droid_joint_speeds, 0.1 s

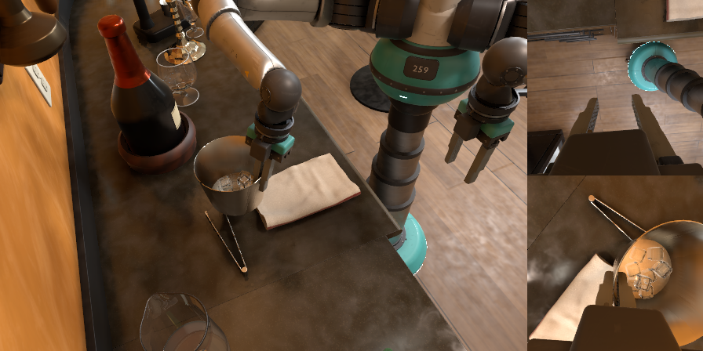R joints 115 55 -116 116 86 -83 69, 401 -242 139, 16 -19 -97, -19 -97 16, 5. L joints 112 50 -96 135 -72 88 -141, 271 117 186, 0 -1 -100, -70 -71 1, 44. Torso joints 317. Camera 844 13 773, -56 -31 -77, -39 92 -8

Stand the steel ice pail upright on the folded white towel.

[0.00, -0.31, 0.12, 0.53, 0.16, -0.06, 0.77, 1.00, 0.00, 0.00, 0.00, 0.00, 0.00, 0.00, 0.00, 0.45, 0.000]
